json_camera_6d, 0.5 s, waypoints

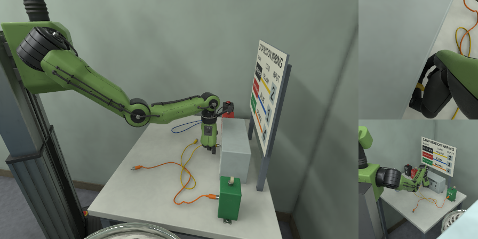R 153 123 882, 22 55 81, -23 83 -50, 2, tips 19 34 106, 22 56 108, 6 45 63, -10 43 56. Base. Camera 1406, -2 -89 -45
{"arm": {"position": [0.153, 0.123, 0.882], "rotation": [0.947, 0.080, -0.310, -0.234, 0.834, -0.500], "gripper": 0.002, "thumb": [0.019, 0.034, 0.106], "index": [0.022, 0.056, 0.108], "middle": [0.006, 0.045, 0.063], "ring": [-0.010, 0.043, 0.056]}, "base": [0.000, 0.000, 0.000]}

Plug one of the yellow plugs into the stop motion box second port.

{"arm": {"position": [0.159, 0.123, 0.882], "rotation": [0.947, 0.078, -0.311, -0.232, 0.834, -0.500], "gripper": 0.000, "thumb": [0.022, 0.046, 0.100], "index": [0.021, 0.044, 0.100], "middle": [0.007, 0.046, 0.062], "ring": [-0.010, 0.043, 0.055]}, "base": [0.000, 0.000, 0.000]}
